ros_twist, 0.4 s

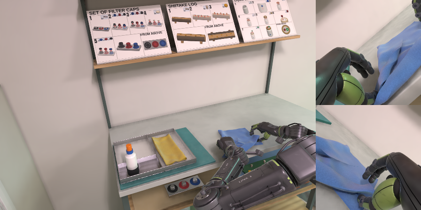R 502 -42 28, 52 14 -85, 82 22 53, 31, tips 15 24 125, 24 70 125, 6 70 125, -10 40 66, -21 39 59. L 472 174 27, 50 -17 -85, -81 26 -53, 31, tips 14 -24 124, 24 -70 125, 6 -70 125, -10 -40 66, -21 -39 60. Base. Camera -248 731 699, 88 -26 -41, -32 -94 -9

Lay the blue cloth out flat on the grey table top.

right_twist: {linear: {x: -0.041, y: -0.050, z: 0.000}, angular: {x: 0.00, y: 0.01, z: -0.06}}
right_gripper: {position: 0.037}
right_thumb: {thumb_x: 0.000, thumb_y: 0.000, thumb_z: 0.000}
right_index: {index_x: 0.000, index_y: 0.000, index_z: 0.000}
right_middle: {middle_x: 0.000, middle_y: 0.000, middle_z: 0.000}
right_ring: {ring_x: 0.000, ring_y: 0.000, ring_z: 0.000}
right_little: {little_x: 0.000, little_y: 0.000, little_z: 0.000}
left_twist: {linear: {x: -0.002, y: -0.027, z: 0.001}, angular: {x: 0.00, y: 0.00, z: 0.11}}
left_gripper: {position: 0.035}
left_thumb: {thumb_x: 0.000, thumb_y: 0.000, thumb_z: 0.000}
left_index: {index_x: 0.000, index_y: 0.000, index_z: 0.000}
left_middle: {middle_x: 0.000, middle_y: 0.000, middle_z: 0.000}
left_ring: {ring_x: 0.000, ring_y: 0.000, ring_z: 0.000}
left_little: {little_x: 0.000, little_y: 0.000, little_z: 0.000}
cmd_vel: {linear: {x: 0.000, y: 0.000}, angular: {z: 0.000}}
